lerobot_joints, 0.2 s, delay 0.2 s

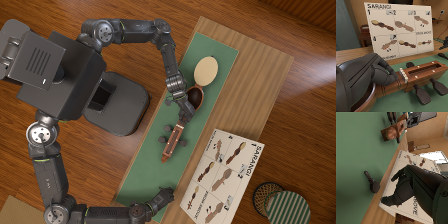R joints 66 59 -72 85 103 -43 -82, 611 -277 67, 54 -6 -84, 12 99 1, 32, tips 13 9 105, 13 70 105, 5 37 62, -8 34 55, -18 33 50. L joints 34 40 -41 118 42 -59 69, 515 65 88, 3 -65 -76, -100 -3 -2, 0, tips 16 -36 103, 14 -44 104, 6 -38 53, -8 -36 47, -18 -35 43. Torso joints 655. Base. Camera 484 0 1095, -5 7 -100, 90 44 -1
{"right_j1.pos": 65.5, "right_j2.pos": 58.9, "right_j3.pos": -71.7, "right_j4.pos": 85.0, "right_j5.pos": 103.1, "right_j6.pos": -43.1, "right_j7.pos": -81.6, "right_grip.pos": 40, "right_thumb_x.pos": 13.0, "right_thumb_y.pos": 8.5, "right_thumb_z.pos": 104.7, "right_index_x.pos": 12.8, "right_index_y.pos": 69.9, "right_index_z.pos": 105.1, "right_middle_x.pos": 5.4, "right_middle_y.pos": 36.8, "right_middle_z.pos": 62.1, "right_ring_x.pos": -8.1, "right_ring_y.pos": 33.8, "right_ring_z.pos": 55.1, "right_little_x.pos": -17.8, "right_little_y.pos": 32.7, "right_little_z.pos": 50.2, "left_j1.pos": 33.7, "left_j2.pos": 39.9, "left_j3.pos": -40.7, "left_j4.pos": 117.9, "left_j5.pos": 42.1, "left_j6.pos": -59.4, "left_j7.pos": 69.2, "left_grip.pos": 0, "left_thumb_x.pos": 15.9, "left_thumb_y.pos": -35.8, "left_thumb_z.pos": 103.2, "left_index_x.pos": 14.5, "left_index_y.pos": -43.9, "left_index_z.pos": 103.8, "left_middle_x.pos": 5.7, "left_middle_y.pos": -38.3, "left_middle_z.pos": 53.2, "left_ring_x.pos": -8.1, "left_ring_y.pos": -36.1, "left_ring_z.pos": 47.2, "left_little_x.pos": -18.3, "left_little_y.pos": -35.3, "left_little_z.pos": 42.6, "t1.pos": 655.2, "forward.pos": 0.0, "left.pos": 0.0, "turn_left.pos": 0.0}

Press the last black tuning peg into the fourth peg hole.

{"right_j1.pos": 65.3, "right_j2.pos": 58.8, "right_j3.pos": -71.8, "right_j4.pos": 84.5, "right_j5.pos": 102.9, "right_j6.pos": -42.9, "right_j7.pos": -81.9, "right_grip.pos": 40, "right_thumb_x.pos": 13.0, "right_thumb_y.pos": 8.7, "right_thumb_z.pos": 104.7, "right_index_x.pos": 12.7, "right_index_y.pos": 70.2, "right_index_z.pos": 105.1, "right_middle_x.pos": 5.3, "right_middle_y.pos": 36.8, "right_middle_z.pos": 62.2, "right_ring_x.pos": -8.1, "right_ring_y.pos": 33.8, "right_ring_z.pos": 55.2, "right_little_x.pos": -17.4, "right_little_y.pos": 32.8, "right_little_z.pos": 49.5, "left_j1.pos": 33.1, "left_j2.pos": 39.2, "left_j3.pos": -41.7, "left_j4.pos": 116.9, "left_j5.pos": 41.4, "left_j6.pos": -59.2, "left_j7.pos": 68.8, "left_grip.pos": 0, "left_thumb_x.pos": 13.4, "left_thumb_y.pos": -39.4, "left_thumb_z.pos": 101.1, "left_index_x.pos": 14.6, "left_index_y.pos": -39.1, "left_index_z.pos": 102.3, "left_middle_x.pos": 5.7, "left_middle_y.pos": -37.5, "left_middle_z.pos": 53.7, "left_ring_x.pos": -8.1, "left_ring_y.pos": -35.3, "left_ring_z.pos": 47.6, "left_little_x.pos": -17.8, "left_little_y.pos": -34.6, "left_little_z.pos": 43.2, "t1.pos": 654.1, "forward.pos": -0.3, "left.pos": -0.1, "turn_left.pos": 0.0}
